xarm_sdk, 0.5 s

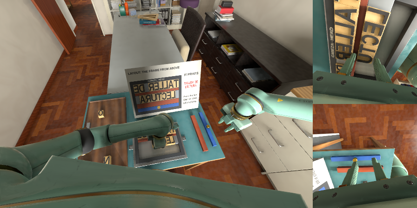R 391 -291 121, 0 0 -100, -88 -47 0, 36. L 290 40 44, -4 13 -99, -96 -30 0, 47. Base. Camera 114 9 654, 56 8 -83, 13 -99 0
right.set_servo_cartesian([391.4, -290.8, 121.2, -179.9, -0.1, -61.8])
right.set_gripper_position(281)
left.set_servo_cartesian([290.1, 40.4, 43.6, 179.9, 7.9, -72.8])
left.set_gripper_position(363)
base.move(0.0, 0.0, 0.0)

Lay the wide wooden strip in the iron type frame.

right.set_servo_cartesian([352.5, -241.0, 79.3, -179.9, 0.0, -9.2])
left.set_servo_cartesian([304.4, 115.5, 69.3, 180.2, 6.4, -72.8])
base.move(0.2, 0.1, 0.0)
